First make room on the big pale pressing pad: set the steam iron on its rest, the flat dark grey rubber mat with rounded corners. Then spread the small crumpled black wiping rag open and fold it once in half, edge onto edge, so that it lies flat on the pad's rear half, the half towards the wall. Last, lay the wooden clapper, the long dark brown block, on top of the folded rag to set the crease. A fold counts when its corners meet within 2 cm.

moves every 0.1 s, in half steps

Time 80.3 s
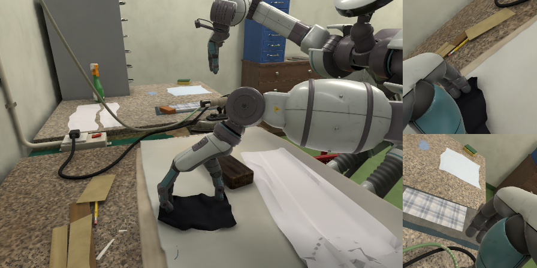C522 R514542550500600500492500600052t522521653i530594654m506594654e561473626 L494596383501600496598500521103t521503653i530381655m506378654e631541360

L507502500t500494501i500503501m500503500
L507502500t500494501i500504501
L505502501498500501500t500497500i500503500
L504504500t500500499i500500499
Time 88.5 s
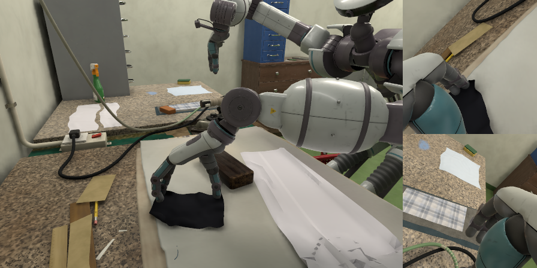C522 R514542550500600500492500600052t522521653i530594654m506594654e561473626 L491595387499600496600501498118t522509652i530371654m506370654e629542361

L489502516495504503500t499504500
L490518515t499504499
L495524508t500503499
L499516503
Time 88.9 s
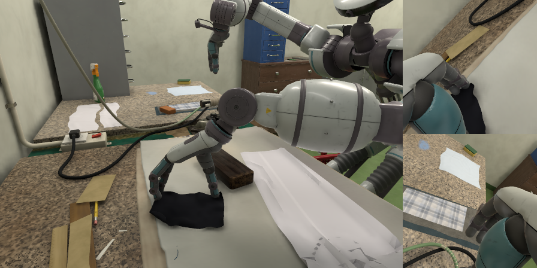C522 R514542550500600500492500600052t522521653i530594654m506594654e561473626 L489596390498600493600502497119t521512652i530371654m506370654e627543362

Lt500501500
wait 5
L500504500
hold
hold
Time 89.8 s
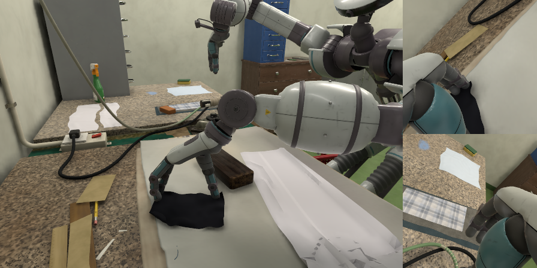C522 R514542550500600500492500600052t522521653i530594654m506594654e561473626 L489596390498600493600502497119t521513652i530371654m506370654e627543362

Lt501501500
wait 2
L500480500
L502458496500498500500
L509436488501492502500
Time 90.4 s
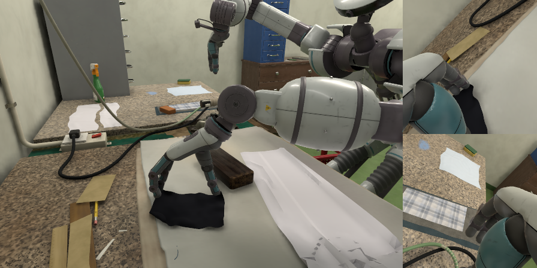C522 R514542550500600500492500600052t522521653i530594654m506594654e561473626 L489592389498600494600502497119t522514652i530371654m506370654e627542362

L518430475503484501500
L529440459503474501500e526472484
L535462450504468500500e534476482
L537476445504466500500
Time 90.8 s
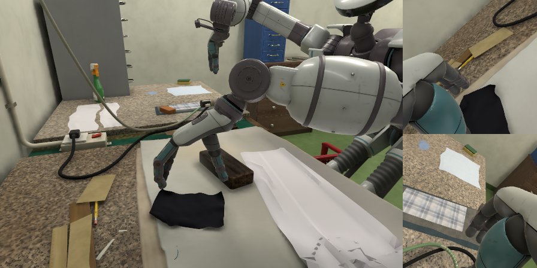C522 R514542551500600500492500600052t522521653i530594654m506594654e561473626 L493581383498600495599502511119t522514652i530371654m506370654e632537359

L537478445504466500500
L536476448504466500500
L535476453503468498500
L527482460503476498500
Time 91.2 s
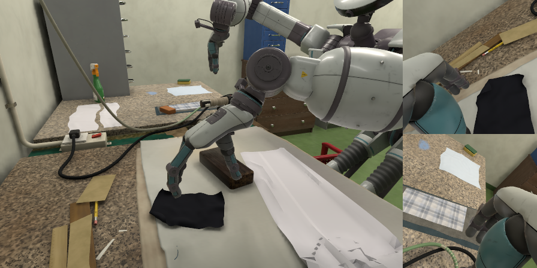C522 R514542550500600500492500600052t522521653i530594654m506594654e561473626 L502576371499600499592501538119t522514652i530371654m506370654e639535356

L518488472502484499500
L510494485502490499500
hold
hold
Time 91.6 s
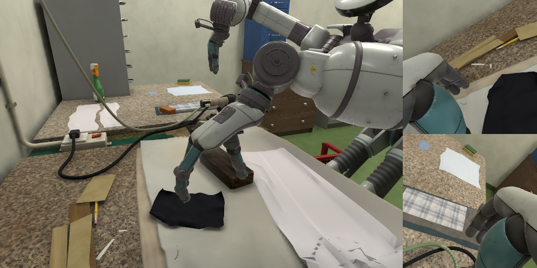C522 R514542550500600500492500600052t522521653i530594654m506594654e561473626 L505574367500600500589500546119t522514652i530371654m506370654e641534355

hold
L495504503497498499500t500495501i500506501m500504500e492494502
L490508506t500491501i500509501m500507500e490494503
L485510509500496500500t500489501i500511500m500510500
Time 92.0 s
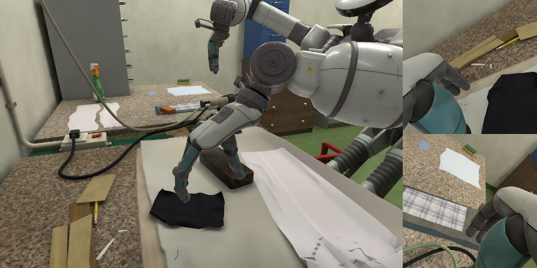C522 R514542550500600500492500600052t522521653i530594654m506594654e561473626 L504574368500600499589501546118t522512652i530375655m506373654e640534356

L483514510500492500500t500488501i500510500m500510500
L478516513500490500500i500510500m500511500
L474518516497490499500i500510500m500511500
L471518518497490499500t499498498i500510500m500511500
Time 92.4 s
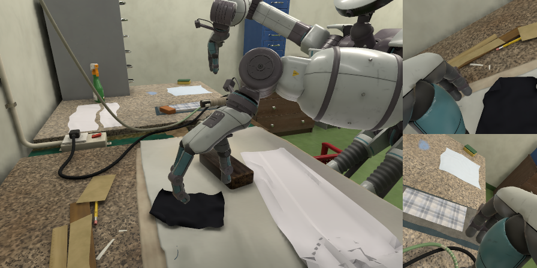C522 R514542550500600500492500600052t522521653i530594654m506594654e561473626 L499578370500600499585500552088t522498654i530390655m506388654e634535358

L470520520498490501500t499495499i500510500m500511500
L469522519498488501500t500492500i500511500m500511500
L469522519497488499500t500490500i500511500m500511500
L469520519497488499500t500489500i500511500m500511500
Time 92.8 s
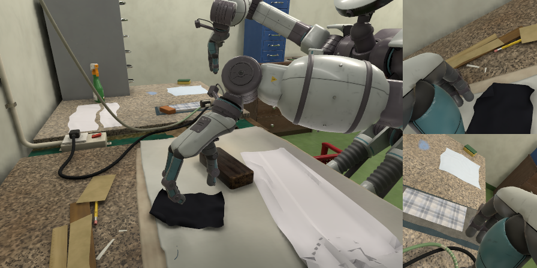C522 R514542550500600500492500600052t522521653i530594654m506594654e561473626 L494582374500600498581501558070t521492653i530402655m506400654e626537362

L473520517498488501500t500489500i500505500m500505500
L477518516500490500500t500490500i500504500m500505500
L481518511500492500500t500490500m500504500
L486518511498494501500t500497499i500506499
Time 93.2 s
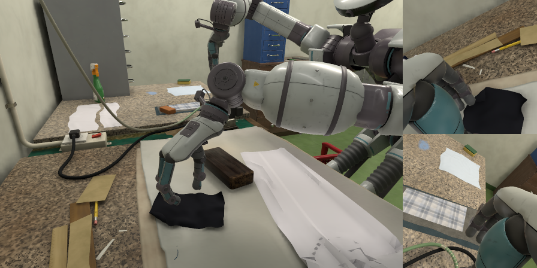C522 R514542550500600500492500600052t522521653i530594654m506594654e561473626 L488586377501600498576501565049t521479653i530410655m506409654e620539366

L490518506t500501500i500501500m500501500e490500506
L493514504500498500500t500499500
L497514502500498500500t500496500i500501500m500501500
L497516502t501488498i500507499m500504499
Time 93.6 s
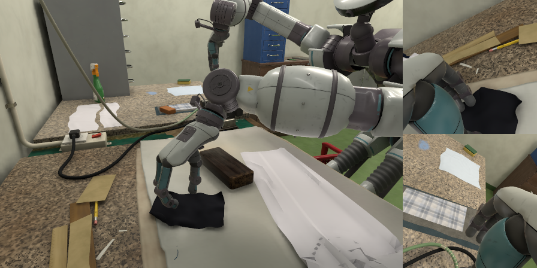C522 R514542550500600500492500600052t522521653i530594654m506594654e561473626 L486589379501600497575501567043t521475653i530412655m506411654e618539367

L498516501t500498500i500499500m499500500
L498516501
L500516500
L500516500m500499500
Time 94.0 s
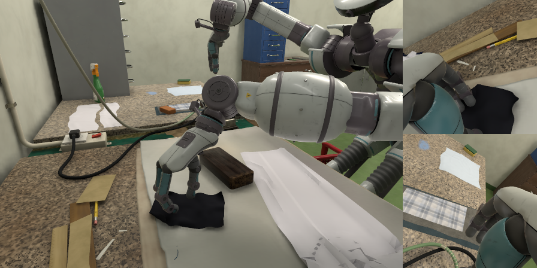C522 R514542550500600500492500600052t522521653i530594654m506594654e561473626 L486593379501600497574502567040t521472653i530412654m505411654e618541367

L500514500
L500514500
L500512500
hold
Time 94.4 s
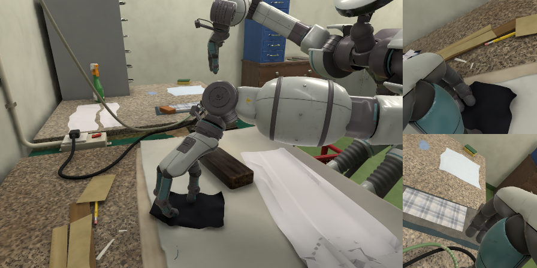C522 R514542550500600500492500600052t522521653i530594654m506594654e561473626 L486596379500600497574502567041t521473653i530412654m505411654e618542367

hold
L500504500
hold
hold
L499506498
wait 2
Lt500502500i500498500m500498500
L499506498t500506500i500494500m500495500
